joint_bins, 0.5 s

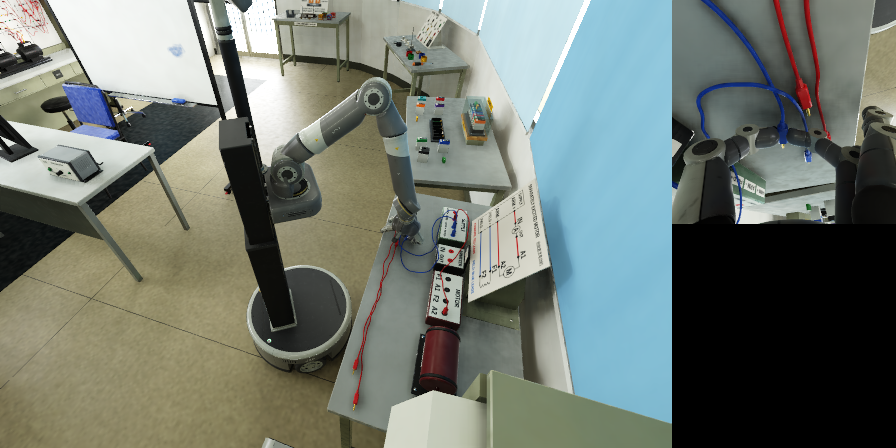R joints 11 46 -19 120 -93 -38 -30, 517 -145 24, 23 24 -94, -56 82 7, 8, tips 0 -18 157, 30 108 170, 0 13 159, -30 108 170. Torso joints 813. Base. Camera -4 -1007 1062, 16 70 -70, 97 -25 -3

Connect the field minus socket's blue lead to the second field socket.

127 126 127 128 126 127 131 0 128 128 128 128 124 130 128 128 128 128 124 130 128 128 128 128
